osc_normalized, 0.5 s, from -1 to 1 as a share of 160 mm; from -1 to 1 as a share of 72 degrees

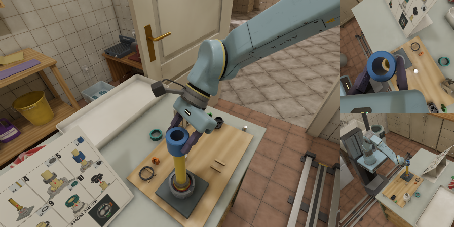R 605 94 276, 23 63 -74, 94 -34 0, 54. Camera 411 306 603, 50 -54 -68, -79 -61 -9

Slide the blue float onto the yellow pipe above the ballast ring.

[-0.001, 0.001, -0.036, 0.000, 0.000, 0.000, -0.23]
